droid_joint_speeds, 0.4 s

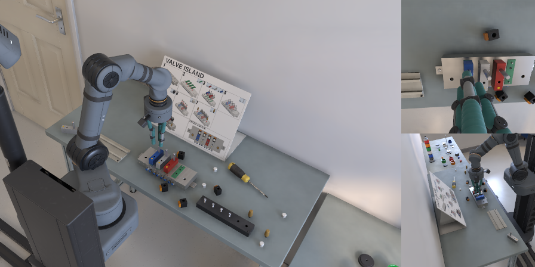R joints -56 69 10 117 -16 61 -73, 432 62 979, 0 0 -100, 68 -74 0, 20. Torso joints 735. Base. Camera -434 -607 2087, 63 35 -69, 55 -83 7

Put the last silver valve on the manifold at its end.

[-0.45, -0.07, -0.06, -0.09, -0.05, 0.17, 0.98, 0.81, 0.002, 0.000, 0.000, 0.000]
